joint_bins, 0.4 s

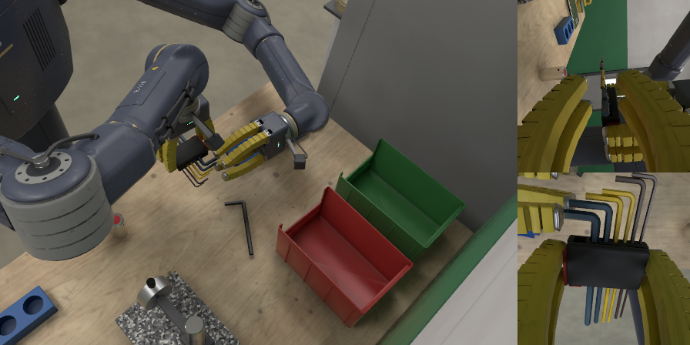R joints 111 14 -108 120 -101 83 -72, 424 9 1073, 1 0 -100, -51 -86 0, 72. L joints 54 31 -61 88 -58 88 -20, 502 8 1074, -51 -86 0, 0 0 100, 27. Camera 729 -487 1929, -15 51 -85, 93 37 6

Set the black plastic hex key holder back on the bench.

128 128 128 128 128 128 128 143 143 128 122 103 117 157 106 93
